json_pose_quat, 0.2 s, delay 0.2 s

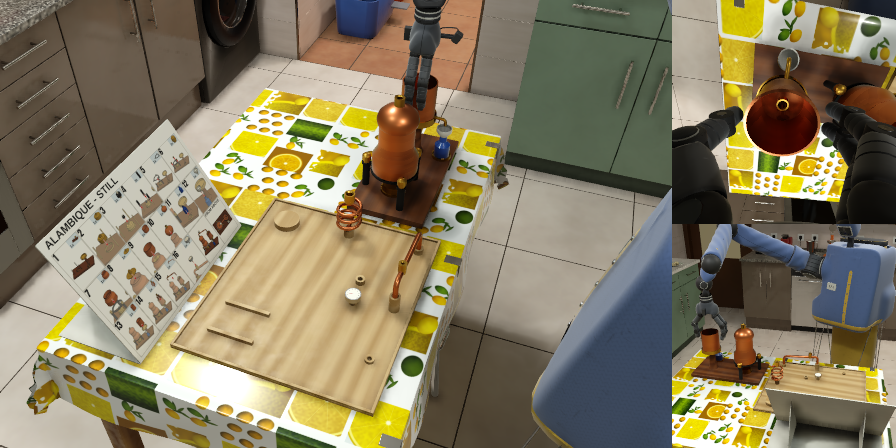R 827 -363 210, 0 0 -100, -49 87 0, 108, tips 0 -66 177, 15 64 178, -15 65 178. Base. Camera -27 792 1046, 52 -53 -67, -71 -71 0
{"arm": {"position": [0.827, -0.363, 0.210], "rotation": [0.000, -0.251, 0.968, 0.002], "gripper": 0.108, "thumb": [0.000, -0.066, 0.177], "index": [0.015, 0.064, 0.178], "middle": [-0.015, 0.065, 0.178]}, "base": [0.000, 0.000, 0.000]}

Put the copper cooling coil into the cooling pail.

{"arm": {"position": [0.828, -0.363, 0.237], "gripper": 0.109}}
